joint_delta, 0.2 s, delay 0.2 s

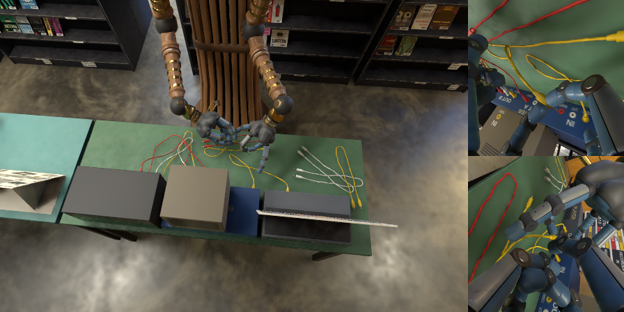R joints -22 -13 6 94 68 -54 -25, 500 87 905, 31 86 -40, 87 -9 48, 0, tips 0 15 156, 17 0 179, 0 -24 111, -18 0 179. L joints 57 -18 -35 106 29 -81 -82, 544 159 884, 41 -49 -77, -41 65 -64, 5, tips 0 13 161, 116 0 177, -1 -11 162, -116 0 177. Torso joints 588. Base. Camera 1105 190 2061, -41 -7 -91, -10 99 -3

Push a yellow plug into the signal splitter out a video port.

R497511490481499515499500t500504493i500500500m500498502r500501500 L488518532462598486363495t500494495i501500500m501510493r499500500 B500500500
